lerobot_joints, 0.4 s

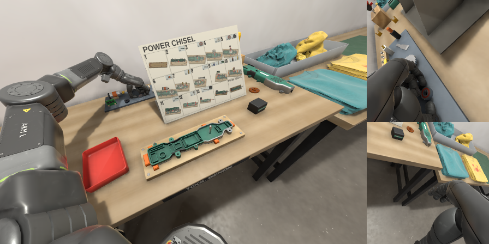R joints 134 86 -67 125 -72 100 -150, 332 -335 204, 0 0 -100, 97 26 0, 96, tips 15 -12 123, 21 106 124, 4 106 125, -13 107 122, -28 104 102. L joints -55 115 55 48 142 -74 -75, 551 549 5, 1 0 -100, -67 74 -1, 18, tips 16 -24 106, 17 -70 107, 6 -43 75, -10 -40 66, -22 -39 59. Torso joints 157. Base. Head 29 35. Camera 171 42 376, 58 39 -71, 47 -88 -10
{"right_j1.pos": 134.0, "right_j2.pos": 86.4, "right_j3.pos": -66.8, "right_j4.pos": 125.0, "right_j5.pos": -71.6, "right_j6.pos": 100.2, "right_j7.pos": -150.3, "right_grip.pos": 100, "right_thumb_x.pos": 15.0, "right_thumb_y.pos": -12.0, "right_thumb_z.pos": 123.1, "right_index_x.pos": 21.1, "right_index_y.pos": 105.7, "right_index_z.pos": 124.2, "right_middle_x.pos": 4.0, "right_middle_y.pos": 106.2, "right_middle_z.pos": 125.3, "right_ring_x.pos": -12.5, "right_ring_y.pos": 106.7, "right_ring_z.pos": 121.6, "right_little_x.pos": -28.2, "right_little_y.pos": 104.4, "right_little_z.pos": 102.2, "left_j1.pos": -55.1, "left_j2.pos": 114.9, "left_j3.pos": 55.1, "left_j4.pos": 48.3, "left_j5.pos": 142.0, "left_j6.pos": -73.7, "left_j7.pos": -74.7, "left_grip.pos": 19, "left_thumb_x.pos": 16.2, "left_thumb_y.pos": -23.6, "left_thumb_z.pos": 105.9, "left_index_x.pos": 17.0, "left_index_y.pos": -70.1, "left_index_z.pos": 106.8, "left_middle_x.pos": 6.1, "left_middle_y.pos": -43.2, "left_middle_z.pos": 74.6, "left_ring_x.pos": -10.2, "left_ring_y.pos": -40.0, "left_ring_z.pos": 65.5, "left_little_x.pos": -21.6, "left_little_y.pos": -39.1, "left_little_z.pos": 59.2, "t1.pos": 157.1, "forward.pos": 0.0, "left.pos": 0.0, "turn_left.pos": 0.0, "pan.pos": 28.5, "tilt.pos": 35.4}

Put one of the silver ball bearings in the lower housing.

{"right_j1.pos": 134.0, "right_j2.pos": 86.4, "right_j3.pos": -66.8, "right_j4.pos": 125.0, "right_j5.pos": -71.6, "right_j6.pos": 100.2, "right_j7.pos": -150.2, "right_grip.pos": 100, "right_thumb_x.pos": 14.9, "right_thumb_y.pos": -11.9, "right_thumb_z.pos": 123.1, "right_index_x.pos": 21.1, "right_index_y.pos": 105.6, "right_index_z.pos": 124.2, "right_middle_x.pos": 3.9, "right_middle_y.pos": 106.2, "right_middle_z.pos": 125.3, "right_ring_x.pos": -12.6, "right_ring_y.pos": 106.7, "right_ring_z.pos": 121.6, "right_little_x.pos": -28.2, "right_little_y.pos": 104.3, "right_little_z.pos": 102.2, "left_j1.pos": -55.3, "left_j2.pos": 114.7, "left_j3.pos": 55.0, "left_j4.pos": 48.6, "left_j5.pos": 141.9, "left_j6.pos": -73.5, "left_j7.pos": -74.7, "left_grip.pos": 11, "left_thumb_x.pos": 17.2, "left_thumb_y.pos": -28.6, "left_thumb_z.pos": 106.0, "left_index_x.pos": 18.0, "left_index_y.pos": -64.6, "left_index_z.pos": 107.2, "left_middle_x.pos": 6.2, "left_middle_y.pos": -43.5, "left_middle_z.pos": 75.4, "left_ring_x.pos": -10.3, "left_ring_y.pos": -40.7, "left_ring_z.pos": 65.2, "left_little_x.pos": -21.2, "left_little_y.pos": -39.0, "left_little_z.pos": 59.3, "t1.pos": 156.8, "forward.pos": 0.2, "left.pos": -0.1, "turn_left.pos": 0.0, "pan.pos": 28.5, "tilt.pos": 35.4}
